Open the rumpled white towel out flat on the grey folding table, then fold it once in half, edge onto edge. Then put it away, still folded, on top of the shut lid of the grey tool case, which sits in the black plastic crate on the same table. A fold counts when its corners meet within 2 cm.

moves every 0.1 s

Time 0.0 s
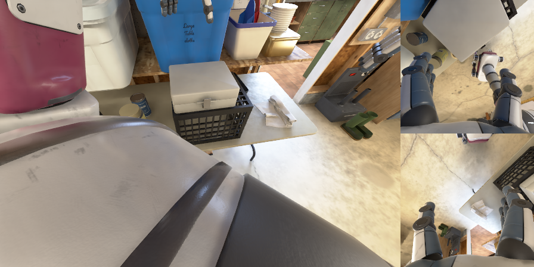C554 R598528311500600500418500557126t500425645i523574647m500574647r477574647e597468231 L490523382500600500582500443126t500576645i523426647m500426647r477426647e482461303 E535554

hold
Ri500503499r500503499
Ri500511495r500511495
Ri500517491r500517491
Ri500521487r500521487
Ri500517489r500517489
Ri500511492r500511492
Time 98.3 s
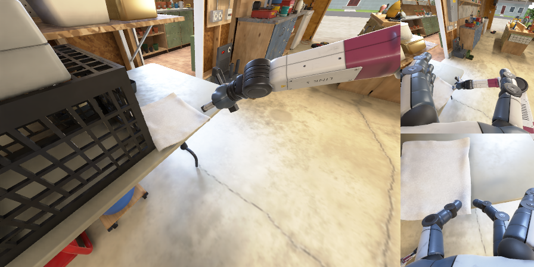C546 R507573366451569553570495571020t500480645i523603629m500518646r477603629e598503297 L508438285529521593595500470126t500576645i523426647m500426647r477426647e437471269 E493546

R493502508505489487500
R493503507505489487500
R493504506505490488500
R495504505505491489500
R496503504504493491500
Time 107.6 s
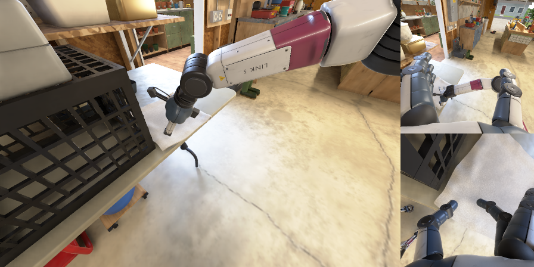C546 R471578341454585526513478597037t500472645i523603629m500526647r477603629e570501304 L508438286529521593595500470126t500576645i523426647m500426647r477426647e437472269 E493546

R492515503
R494516502
R496515502
R497513501
R503508499
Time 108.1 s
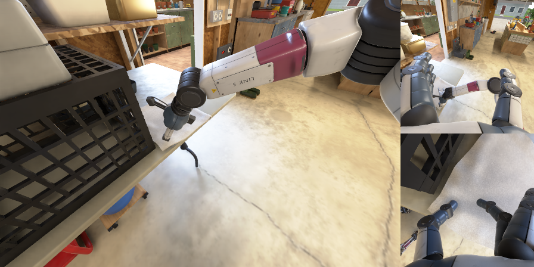C546 R468585342454585526513478597037t500472645i523603629m500526647r477603629e565505306 L508438286529521593595500470126t500576645i523426647m500426647r477426647e437471269 E493546

R511503496
R516501495
R518501495
R517501495
R515499496
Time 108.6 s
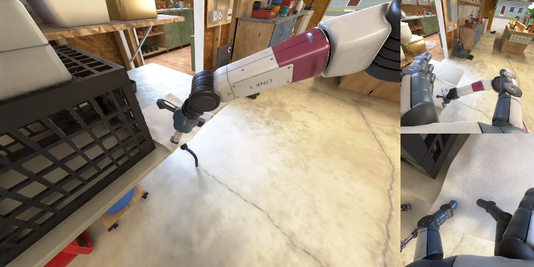C546 R476586339454585526513478597036t500472645i523603629m500526647r477603629e573504305 L508438286529521593595500470126t500576645i523426647m500426647r477426647e437472269 E493546

R509493497
R505487499
R506484498502499500500
R510485498505497501500
R513491497508495502500e521497494
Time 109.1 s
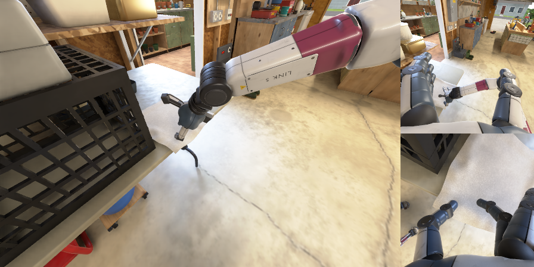C546 R481579338452583529511473596036t500472645i523603629m500526647r477603629e578500303 L508438286529521593595500470126t500576645i523426647m500426647r477426647e437472269 E493546

R516496496512494502500e527505495
R519500494514493503500e530511495
R520501494515492503500
R521502494516492503500
R521503494516492503500
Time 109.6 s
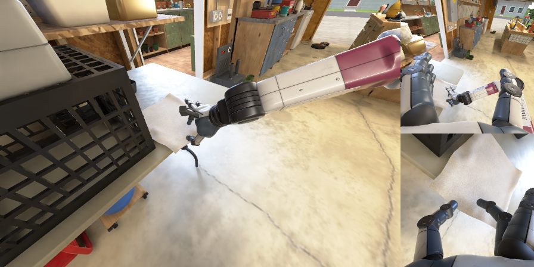C546 R491579336443570543500448586036t500472645i523603629m500526647r477603629e595505299 L508438285529521593595500470126t500576645i523426647m500426647r477426647e437471269 E493546

R519505495515492503500
R515507497515492503500
R511511499515494503500
R508515502513496504500
R504516503511498504500
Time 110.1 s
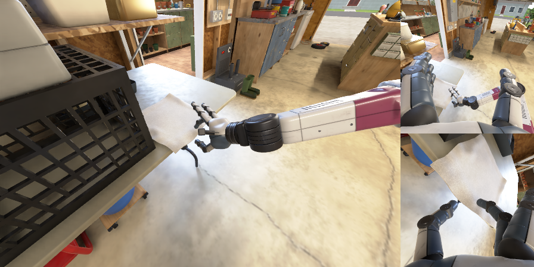C546 R498584335434554552495428569037t500472645i523603629m500526647r477603629e609521296 L508438286529521593595500470126t500576645i523426647m500426647r477426647e437471269 E493546

R502514503510498503500
R501510502508499502500
R502508501505499501500
R501504501
R500502501
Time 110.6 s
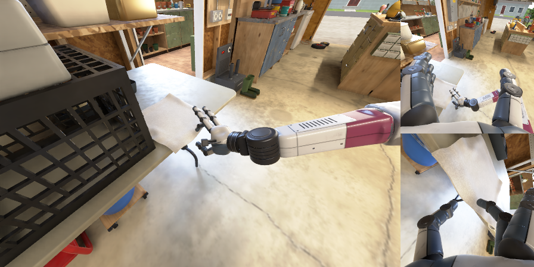C546 R498588336432547556496421562037t500472645i523603629m500526647r477603629e611532295 L508438285529521593595500470126t500576645i523426647m500426647r477426647e437471269 E493546

hold
hold
R496506504
R491511508
R487510510
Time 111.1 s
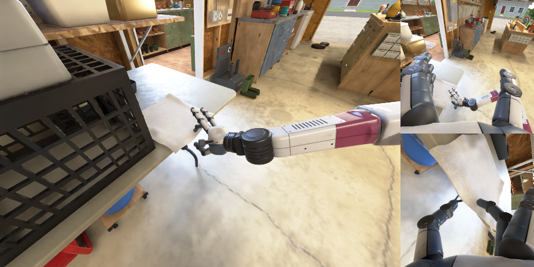C546 R495591338432548556496421562037t500472645i523603629m500526647r477603629e609533297 L508438286529521593595500470126t500576645i523426647m500426647r477426647e437471269 E493546

R487504511
R487501510
R489499508
R494497505
R498494501
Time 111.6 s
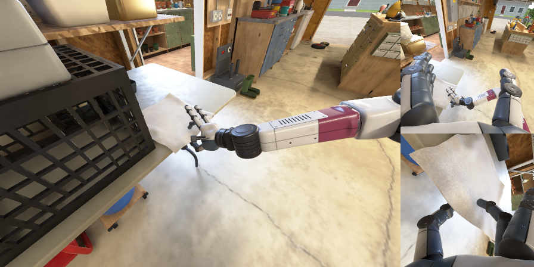C546 R490591342432548556496422562037t500472645i523603629m500526647r477603629e603533300 L508438286529521593595500470126t500576645i523426647m500426647r477426647e437471269 E493546

R501494499
R503494498
R503494498
R503494497
R503494498
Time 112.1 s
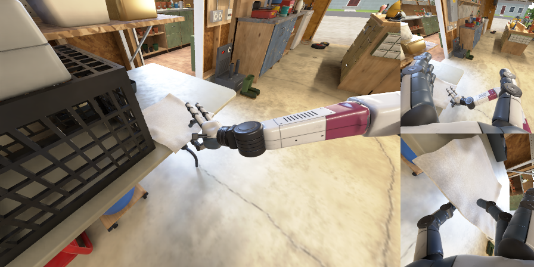C546 R492587341432547556496421562037t500472645i523603629m500526647r477603629e604531299 L508438286529521593595500470126t500576645i523426647m500426647r477426647e437471269 E493546

R502494498
R501494499
R501494499
R500493500
R499493501
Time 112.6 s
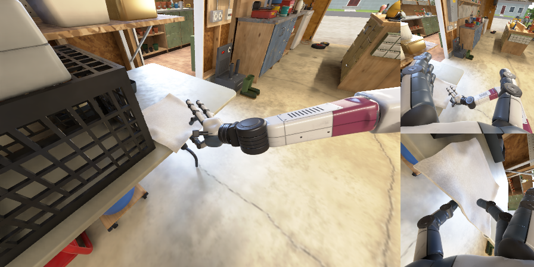C546 R492584341432547556496421562037t500472645i523603629m500526647r477603629e605528299 L508438286529521593595500470126t500576645i523426647m500426647r477426647e437471269 E493546

R498493502
R498493502
R497493502
R497494502
hold
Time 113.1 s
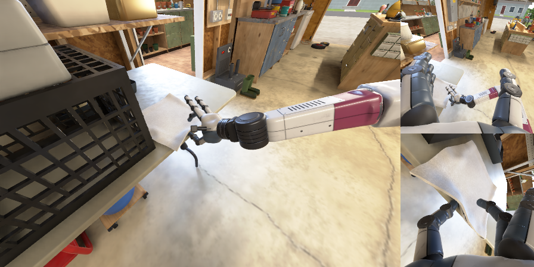C546 R491581342432548556496422562037t500472645i523603629m500526647r477603629e604524299 L508438286529521593595500470126t500576645i523426647m500426647r477426647e437471269 E493546

hold
hold
R505500495t500501500m500499500
R510501490t500508498i500499501m500488497r500498502
R514501486t500503500i500500499m500497500r500500501
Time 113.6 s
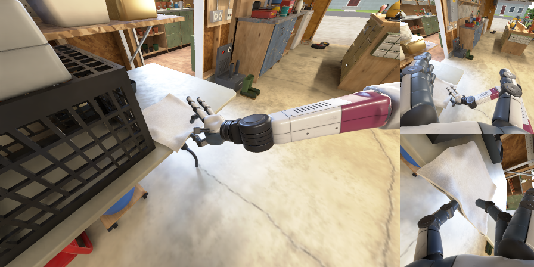C546 R493581340432547556496421562033t500473645i523602629m500524646r477602629e606524298 L508438286529521593595500470126t500576645i523426647m500426647r477426647e437471269 E493546

R513503482501500500500t500507498i500499500m500491497r500499501
R505506477504499501500t500515495i500497502m500480492r500495504
R496510472508497501500t500501500i500502498m500498500r500500499
R490512469511496501500t500506499i500502498m500492499r500501499
R486511469511496501500t500493503i500508493m500513505r500504496e492533504
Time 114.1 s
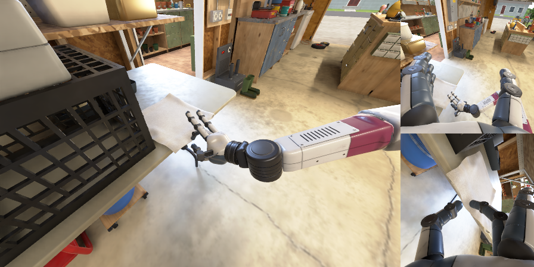C546 R493585325429539558495414551010t500483643i523597634m500511643r477597634e610533296 L508438286529521593595500470126t500576645i523426647m500426647r477426647e437471269 E493546

R483510474510497501500t500495502
R483510480508498501500i500506495m500510503
R485508486506499501500i500501498
R488506491504499501500
R493503496
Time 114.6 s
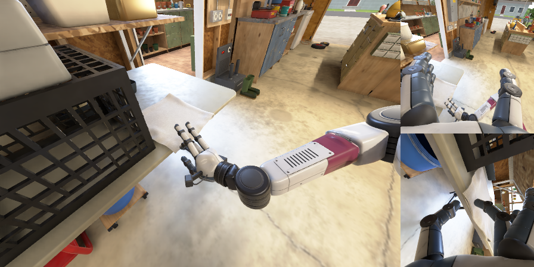C546 R486588317427532560495409541026t500478645i523602630m500521647r477596635e602545300 L508438286529521593595500470126t500576645i523426647m500426647r477426647e437471269 E493546

hold
Ri500500501
Ri500501500
R499501500
R494504503
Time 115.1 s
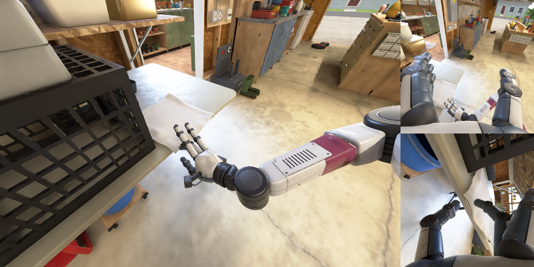C546 R485589317427531560495409541026t500478645i523603629m500521647r477596635e602546300 L508438286529521593595500470126t500576645i523426647m500426647r477426647e437471269 E493546

R488507506
R487506508
R488504508
R489502507
R490501506
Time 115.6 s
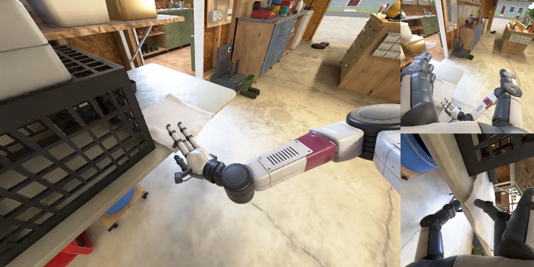C546 R479592321427531560495409541026t500478645i523601631m500521647r477596635e595547303 L508438286529521593595500470126t500576645i523426647m500426647r477426647e437471269 E493546

R494501504
hold
R500500500
hold
Rt500504500m500496500r500507494
Rm500495500
Rt500504500m500495500r500506495
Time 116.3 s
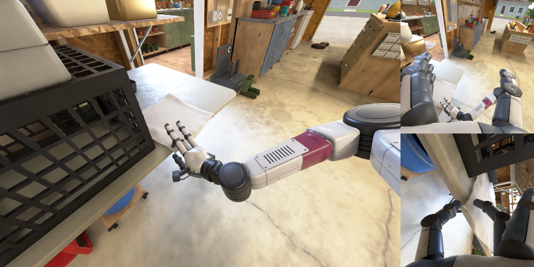C546 R478592322427531560495409541023t500479645i523601631m500520647r477598633e594547303 L508438286529521593595500470126t500576645i523426647m500426647r477426647e437471269 E493546

Rt500504500m500495500
Rt500504500m500495500
Rt500504500m500495500
Rt500504500m500495500
Rt500504500m500495500
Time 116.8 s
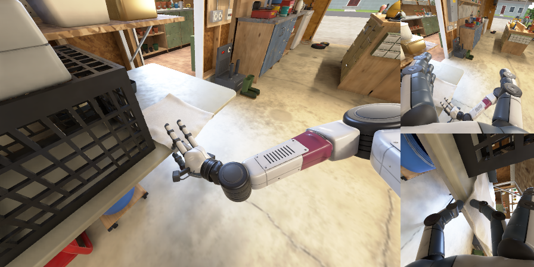C546 R478592322427531560495409541009t500485645i523601631m500512647r477603629e594547303 L508438286529521593595500470126t500576645i523426647m500426647r477426647e437471269 E493546

Rt500504501m500494500
Rt500504500m500494499
Rt500505500m500494499
Rt500506500m500493499
hold
Rm500497499
Rt500513494i500500499m500481491r500499501
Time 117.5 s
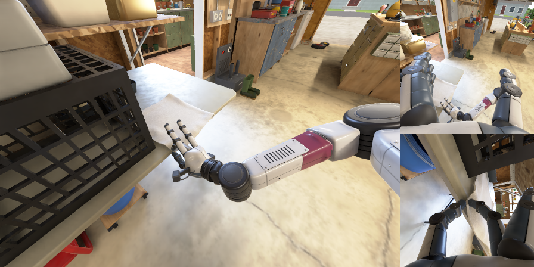C546 R478592322427531560495409541002t500489647i523601631m500508649r477603629e594547303 L508438286529521593595500470126t500576645i523426647m500426647r477426647e437471269 E493546

Rt500522488i500497502m500467480r500496504
Rt500529482i500494505m500457469r500493506
Ri500494504m500459470r500492506
Ri500496503r500493505
Ri500497502r500494505
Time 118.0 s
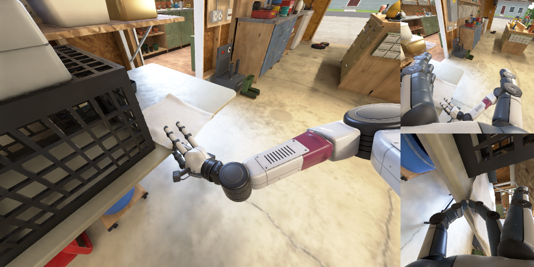C546 R478592322426531560495409541000t500494644i523590639m500504647r477594636e594547303 L508438286529521593595500470126t500576645i523426647m500426647r477426647e437471269 E493546

Rt500525485i500499501m500462471r500493504
Rr500493504
Rr500494504
Rr500493504
R500496502
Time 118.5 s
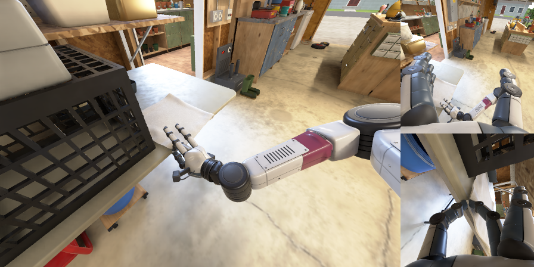C546 R478592322427531560495409541000t500494644i523589640m500505647r477585642e594547303 L508438286529521593595500470126t500576645i523426647m500426647r477426647e437471269 E493546

R500490503r500497502
R499484506r500498501
R499482508
R501482512r500500499e505487500
R503484516i500499500r500499500
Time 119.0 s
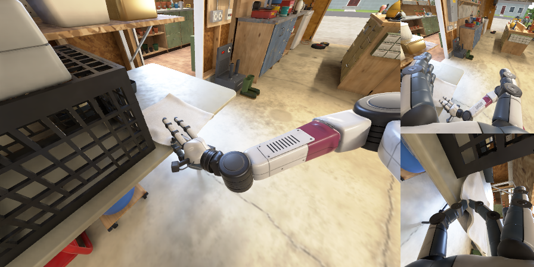C546 R478584325427531560495409541000t500494644i523589640m500505647r477580644e595541304 L508438286529521593595500470126t500576645i523426647m500426647r477426647e437471269 E493546

R506493514r500498500
R509504508i500499500r500497501
R508512500i500496502
R504514494i500494503
R502513493i500494503
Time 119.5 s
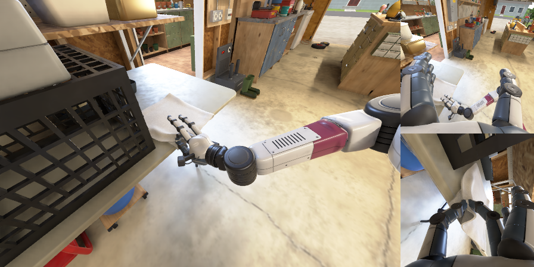C546 R481586328427531560495409541000t500494644i523585642m500505647r477578645e598541302 L508438285529521593595500470126t500576645i523426647m500426647r477426647e437471269 E493546

R501511495i500495503
R501508498i500495502
hold
hold
hold
Rt500523486i500501500m500463473r500501500
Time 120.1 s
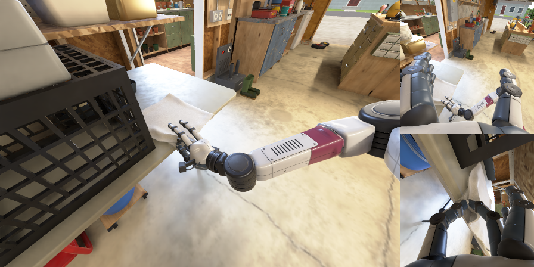C546 R481589327427531560495409541000t500494644i523578645m500505647r477578645e598544302 L508438285529521593595500470126t500576645i523426647m500426647r477426647e437471269 E493546

Rt500512492i500509496m500477484r500508496
Rt500493499i500514492m500503496r500517491
Rt500482501i500520487m500518500
Rt500479501i500518487m500520500r500515490
Rt500483501m500517501r500510492
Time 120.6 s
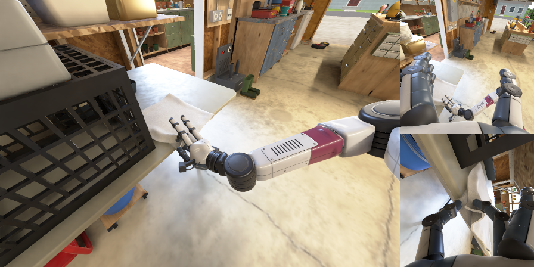C546 R481589327427531560495409541025t500478645i523599632m500521646r477597634e598544302 L508438285529521593595500470126t500576645i523426647m500426647r477426647e437471269 E493546

Rt500492500m500507500
Rt500498500m500501500
Rm500499500
R500499499t500503500i500499501m500495499
R502498498t500507498i500494505m500489497r500497502
R505499496t500509498m500487496r500493506
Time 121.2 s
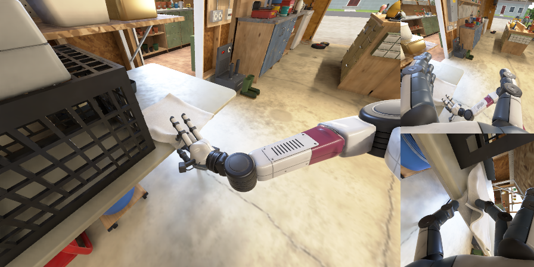C546 R481589326427531560495409541027t500476644i523601630m500520645r477601630e598544302 L508438285529521593595500470126t500576645i523426647m500426647r477426647e437471269 E493546

R508501493i500494505m500492498
R510502491t500503500i500494505m500498500r500494505
R510502491t500496502i500499501m500509504r500498502
R510502492t500493502i500507494m500511503r500505496
R508502493r500504496
